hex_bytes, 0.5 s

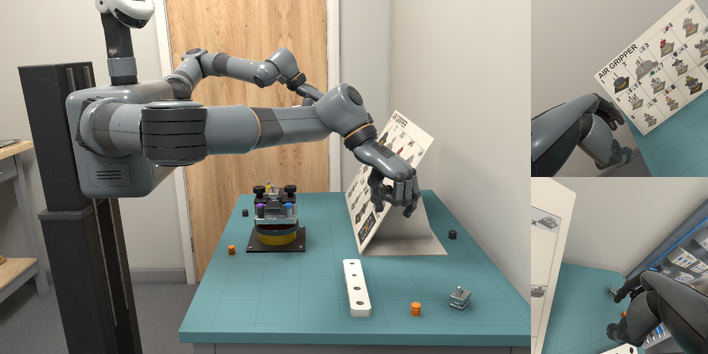R 228 313 803, 0 100 4, 74 2 -68, 22, tips 17 20 123, 26 73 125, 6 44 75, -13 40 67. L 147 242 1327, 1 100 0, -100 0 10, 41, tips 17 -18 124, 26 -76 125, 6 -76 125, -13 -40 66. Base. Camera 467, -2 28 96, 100 6 0

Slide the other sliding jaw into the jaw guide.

702D3499E7D07C2A70C5880080080080080080080080080080080080080080080080080080092B800800800800800800800800800800800800800800800
